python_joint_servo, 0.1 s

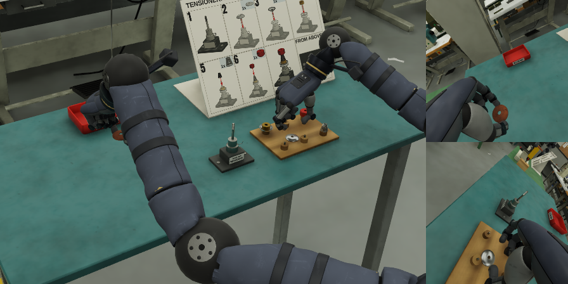R joints 71 20 -33 54 76 -95 -56, 663 -169 40, 0 0 -100, 21 98 0, 27, tips 16 18 106, 16 76 107, 6 43 74, -10 40 66, -22 39 60. L joints 89 30 -49 54 61 -82 19, 734 275 182, 1 -18 -98, -100 0 -1, 17, tips 15 -25 124, 15 -68 125, 6 -45 64, -10 -42 58, -22 -42 52. Torso joints 551. Base. Camera -95 804 852, 60 -56 -58, -67 -74 3
right.servo_j([1.234, 0.355, -0.584, 0.940, 1.319, -1.657, -0.978])
right.gripper.move(0.027)
right.move_thumb(0.016, 0.018, 0.106)
right.move_index(0.016, 0.076, 0.107)
right.move_middle(0.006, 0.043, 0.074)
right.move_ring(-0.010, 0.040, 0.066)
right.move_little(-0.022, 0.039, 0.060)
left.servo_j([1.553, 0.532, -0.858, 0.944, 1.065, -1.440, 0.328])
left.gripper.move(0.017)
left.move_thumb(0.015, -0.025, 0.124)
left.move_index(0.015, -0.068, 0.125)
left.move_middle(0.006, -0.045, 0.064)
left.move_ring(-0.010, -0.042, 0.058)
left.move_little(-0.022, -0.042, 0.052)
torso.move(0.551)
base.move(0.000, 0.000, 0.000)

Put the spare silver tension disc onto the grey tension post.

right.servo_j([1.232, 0.353, -0.585, 0.940, 1.318, -1.655, -0.978])
right.move_ring(-0.010, 0.040, 0.067)
right.move_little(-0.021, 0.039, 0.060)
left.servo_j([1.557, 0.538, -0.853, 0.924, 1.068, -1.438, 0.304])
left.gripper.move(0.002)
left.move_thumb(0.015, -0.033, 0.123)
left.move_index(0.016, -0.061, 0.124)
left.move_ring(-0.010, -0.043, 0.058)
left.move_little(-0.021, -0.041, 0.052)
